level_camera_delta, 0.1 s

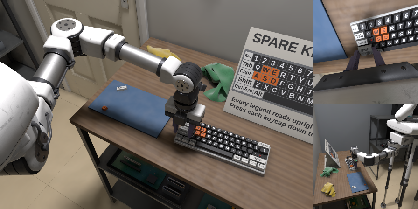R 51 703 495, -3 100 -6, 90 0 -43, 39. Base. Camera 1571, -4 75 66, 100 5 0

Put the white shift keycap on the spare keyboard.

R501504500500500500498 B500500500
